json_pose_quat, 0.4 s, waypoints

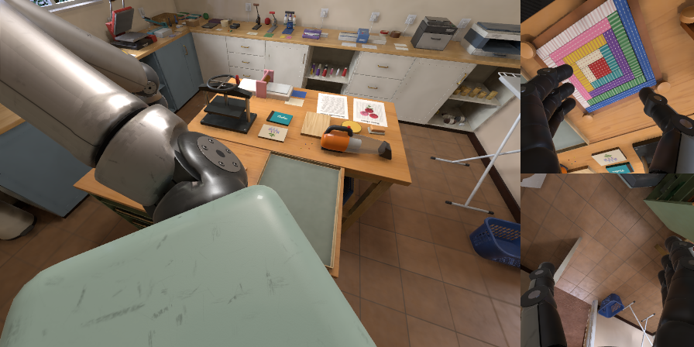R 388 -357 444, 0 0 -100, 0 100 0, 126, tips 0 -75 145, 23 74 147, 0 74 147, -23 74 147. L 17 616 216, 0 0 -100, -27 96 0, 79, tips 0 49 145, 23 -48 147, 0 -48 146, -23 -48 146. Base. Head 64 52. Camera 82 68 731, 27 55 -79, 90 -44 0
{"right": {"position": [0.388, -0.357, 0.444], "rotation": [0.000, 0.000, -1.000, 0.000], "gripper": 0.126, "thumb": [0.000, -0.075, 0.145], "index": [0.023, 0.074, 0.147], "middle": [0.000, 0.074, 0.147], "ring": [-0.023, 0.074, 0.147]}, "left": {"position": [0.017, 0.616, 0.216], "rotation": [0.001, -0.138, 0.990, 0.001], "gripper": 0.079, "thumb": [0.000, 0.049, 0.145], "index": [0.023, -0.048, 0.147], "middle": [0.000, -0.048, 0.146], "ring": [-0.023, -0.048, 0.146]}, "base": [0.000, 0.000, 0.000], "head": [1.113, 0.906]}

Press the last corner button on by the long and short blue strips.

{"right": {"position": [0.390, -0.358, 0.443], "rotation": [0.001, 0.000, -1.000, 0.000]}, "left": {"position": [0.015, 0.597, 0.222], "rotation": [0.002, -0.146, 0.989, -0.003], "gripper": 0.080}, "head": [1.112, 0.906]}
